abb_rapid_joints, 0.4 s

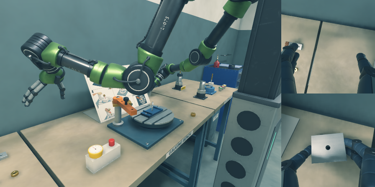R joints 13 27 48 51 -86 25, 666 -211 31, 50 28 -82, 49 -87 0, 65, tips 0 -41 145, 12 41 146, -12 41 146. L joints 45 14 96 41 -106 63, 510 534 181, 37 23 -90, 26 -96 -13, 126, tips 0 75 145, 12 -74 147, -12 -74 147. Torso joints 801. Base. Camera -225 669 427, 70 -64 -31, -66 -75 3
T_ROB_R: MoveAbsJ [12.8,26.5,47.6,50.6,-86.1,25.2], vmax, fine, tool0;
T_ROB_R: g_MoveTo 64.6;
T_ROB_R: Set_thumb [0.0,-40.9,144.9];
T_ROB_R: Set_index [11.5,40.8,146.2];
T_ROB_R: Set_middle [-11.5,40.9,146.4];
T_ROB_L: MoveAbsJ [45.3,14.5,95.9,40.9,-105.6,62.6], vmax, fine, tool0;
T_ROB_L: g_MoveTo 126.1;
T_ROB_L: Set_thumb [0.0,75.2,145.4];
T_ROB_L: Set_index [11.5,-74.1,146.5];
T_ROB_L: Set_middle [-11.5,-74.1,146.5];
Set_torso [801.3];
Set_base [0.0,0.0,0.0];

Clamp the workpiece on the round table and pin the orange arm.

T_ROB_R: MoveAbsJ [12.9,25.2,52.5,50.5,-88.3,28.0], vmax, fine, tool0;
T_ROB_R: g_MoveTo 48.9;
T_ROB_R: Set_thumb [0.0,-15.7,139.9];
T_ROB_R: Set_index [11.5,18.7,143.2];
T_ROB_R: Set_middle [-11.5,18.8,143.4];
T_ROB_L: MoveAbsJ [45.4,14.4,96.0,40.9,-105.6,62.6], vmax, fine, tool0;
Set_base [0.1,0.0,0.0];
